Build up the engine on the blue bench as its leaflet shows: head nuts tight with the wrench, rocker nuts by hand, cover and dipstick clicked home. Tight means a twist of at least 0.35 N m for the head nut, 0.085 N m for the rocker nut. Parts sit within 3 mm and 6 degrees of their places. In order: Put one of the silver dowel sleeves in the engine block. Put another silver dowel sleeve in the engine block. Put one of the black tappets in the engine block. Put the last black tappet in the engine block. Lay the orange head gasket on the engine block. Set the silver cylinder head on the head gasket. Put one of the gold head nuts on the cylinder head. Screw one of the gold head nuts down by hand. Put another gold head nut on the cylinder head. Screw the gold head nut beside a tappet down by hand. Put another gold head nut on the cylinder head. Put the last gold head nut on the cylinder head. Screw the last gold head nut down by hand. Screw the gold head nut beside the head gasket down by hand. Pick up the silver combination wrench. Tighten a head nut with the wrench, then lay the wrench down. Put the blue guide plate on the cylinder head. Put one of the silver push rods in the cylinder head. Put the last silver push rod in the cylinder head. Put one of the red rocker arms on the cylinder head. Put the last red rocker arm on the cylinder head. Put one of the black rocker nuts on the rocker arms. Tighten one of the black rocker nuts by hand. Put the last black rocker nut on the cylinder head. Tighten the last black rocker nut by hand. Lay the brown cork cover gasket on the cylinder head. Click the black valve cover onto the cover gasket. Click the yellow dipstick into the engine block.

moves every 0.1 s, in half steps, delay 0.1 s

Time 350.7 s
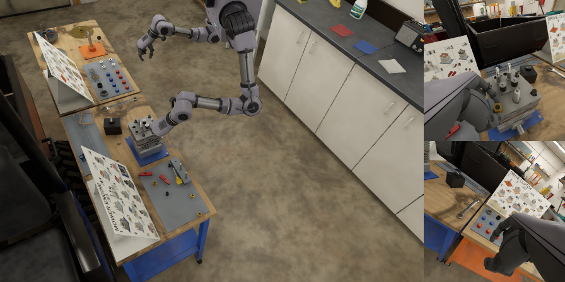C552 R425777615501600500411501454019t515522624i523571625m505543574r489540566l473537560e523745641 L460775474486591540585490552009t515471624i522436625m505456570r489459562l473463557e566737491

L503500503500462500500
L503502503500462500500
L503502503500460500500
L503500503500460498500
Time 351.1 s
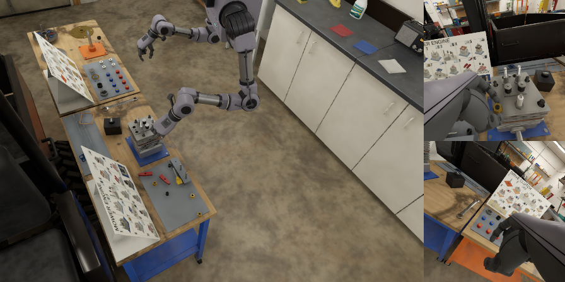C552 R425777615501600500411501454019t515522624i523571625m505543574r489540566l473537560e523745641 L460774474475590535568490573010t515472624i522436625m505456574r489460566l473462559e565742503

L501500504500460498500
L499500504498462500500
L501502504498462500500
L501502504500464500500
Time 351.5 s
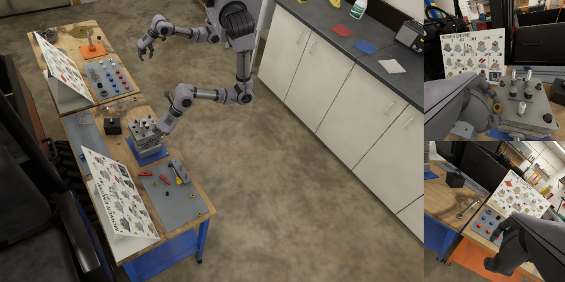C552 R425777615501600500411501454019t515522624i523571625m505543574r489540566l473537560e523745641 L460774475467590527544490589011t515472624i522436625m505456574r489460566l473462559e561745517

L500500502500470500500
L500498502500478500500
hold
L500502500500496498500
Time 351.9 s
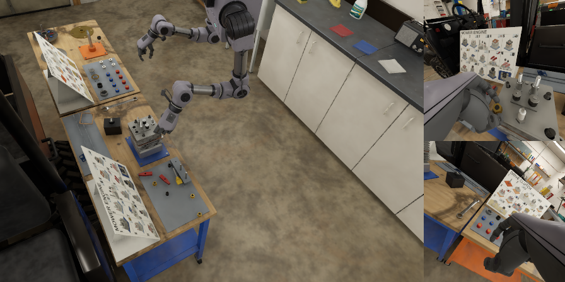C552 R425777615501600500411501454019t515522624i523571625m505543574r489540566l473537560e523745641 L460774475461590519524490597011t515472624i522436625m505456574r489460566l473462559e556746527

hold
L500500500t500498500i500502500
Lt500496500i499504500
hold
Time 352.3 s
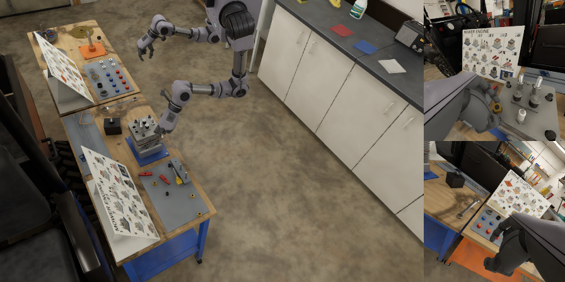C552 R425777615501600500411501454019t515522624i523571625m505543574r489540566l473537560e523745641 L460775475462591518522490597010t515471624i522436625m505456574r489460566l473462559e555746528

Lt500497500i499504500
Lt500497501i500499500
Li500499500
L500500500500508500500t501498499i500505498
L500500498500524500500t501494497i499510497m500500498r500500498l500500498
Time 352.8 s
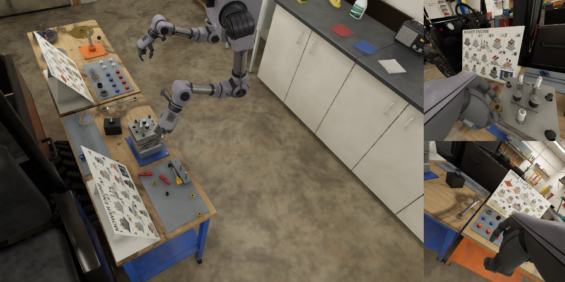C552 R425777615501600500411501454019t515522624i523571625m505543574r489540566l473537560e523745641 L460775475462591518522490597005t515467625i522437626m505456574r489460566l473462559e555746528

L499500496500536500500t501491496i499513496m500500497r500500497
L499500496500540500500m500500497l500500497
L499500496500540500500i499510497m500500497r500500497
L499498496500538502500m500500497r500500497l500500498
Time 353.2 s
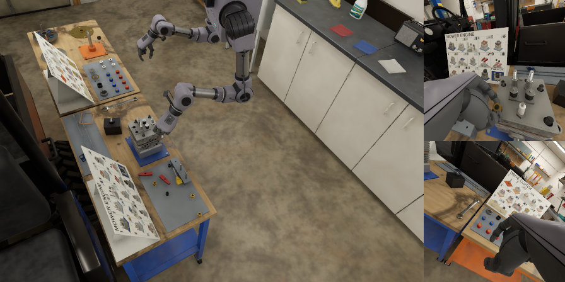C552 R425777615501600500411501454019t515522624i523571625m505543574r489540566l473537560e523745641 L460775475468591526545490589003t515467623i522440625m505456571r489460563l473462556e560745519

L500498498500540500500m500500497l500500498
L500500498500540500500m500500497r500500497l500500498
L497500497500540500500
L499500496502540500500m500500497r500499497l500499498
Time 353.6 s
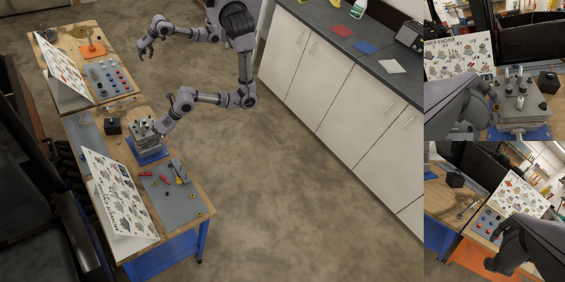C552 R425777615501600500411501454019t515522624i523571625m505543574r489540566l473537560e523745641 L460775474476591534568491573003t514467623i522440625m505456567r489460560l473462554e564743506

L497500497502540500500
L497500497500540500500i499511496m500500497r500499498l500499498
L498500498500540500500
L498500498500540500500
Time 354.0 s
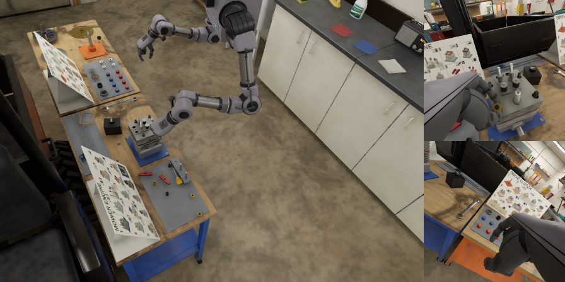C552 R425777615501600500411501454019t515522624i523571625m505543574r489540566l473537560e523745641 L460775474486591539585490551003t514467623i522440625m505456564r488459557l473461552e566738493

L498500498502534500500m500499499r500499499l500499499
L500498498502526500500
L500498498500518500500
hold
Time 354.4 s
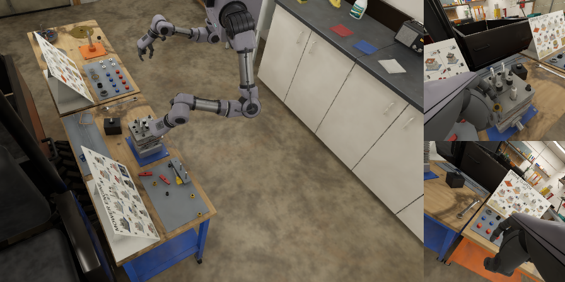C552 R425777615501600500411501454019t515522624i523571625m505543574r489540566l473537560e523745641 L459775474495591542594490531004t514467623i522440625m505455563r488458556l472460551e564735484

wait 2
Lt501496499i500505498
Lt500499500i500501500
Lt500501500i500499500
hold
Lt500501500i500499500
Lt500501500
Lt500502500i500499500
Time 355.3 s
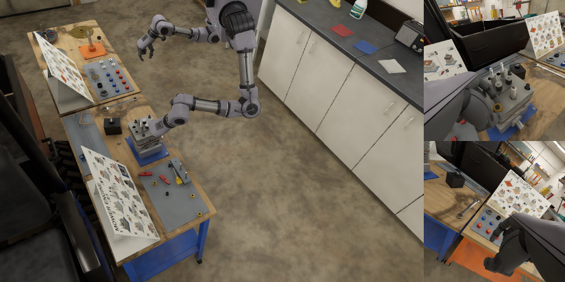C552 R425777615501600500411501454019t515522624i523571625m505543574r489540566l473537560e523745641 L460775474496591542595490529008t514469624i522438626m505455563r488458556l472460551e564734483

Lt500501500
hold
Li500499500m500501504r500501504l500501503
L500500500500492500500t501501501i500498500m500501506r500501505l501502505
L502500502500476500500t501502501m500500506r500501505l500502506
L505502503500464500500m500500506r500501506l500501505
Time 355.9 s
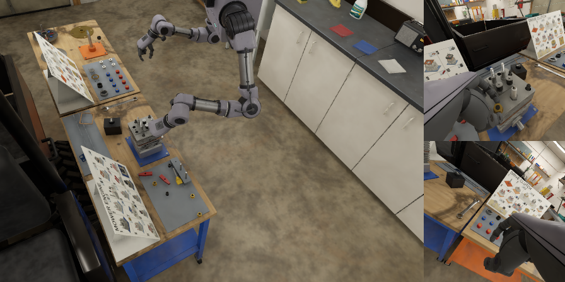C552 R425777614501600500411501454019t515522624i523571625m505543574r489540566l473537560e523745641 L459774474495591542594490533009t514470624i522436626m505456567r488459560l473462555e564734483

L505502503500462500500m500500505r500501505l500500504
L502500502500462500500m500501504
L502500502500460500500r500500502
L503500503500460500500m500500501
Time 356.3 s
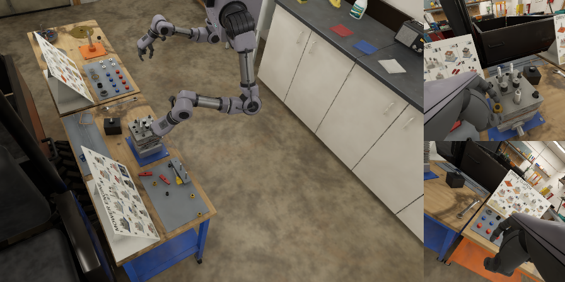C552 R425777615501600500411501454019t515522624i523571625m505543574r489540566l473537560e523745641 L460775474484591539581490557010t515471625i522435626m505457573r489460565l473462559e566738492

L503502503500460500500
L503502503500462500500
L503500503500462500500
L503500503500460500500
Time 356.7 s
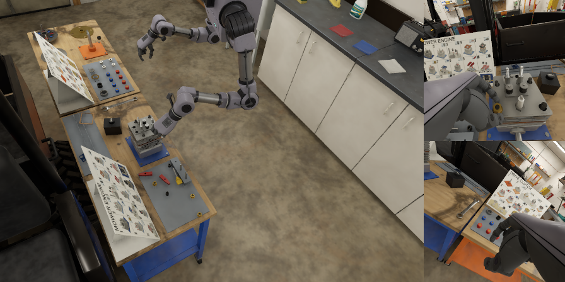C552 R425777615501600500411501454019t515522624i523571625m505543574r489540566l473537560e523745641 L460775474473590533563490577010t515472625i522435626m505457574r489460566l473462559e565742505

L501500504498460498500
L501500504498460498500
L501500504500462500500
L500502502500466500500
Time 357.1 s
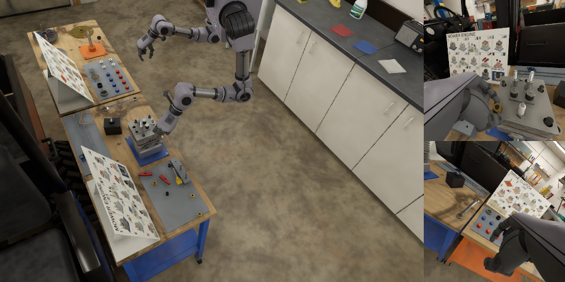C552 R425777615501600500411501454019t515522624i523571625m505543574r489540566l473537560e523745641 L460774475465591524538490592010t515472625i522435626m505457574r489460566l473462559e560745519

L500502502500474500500
L498500502500484500500
hold
L500500500
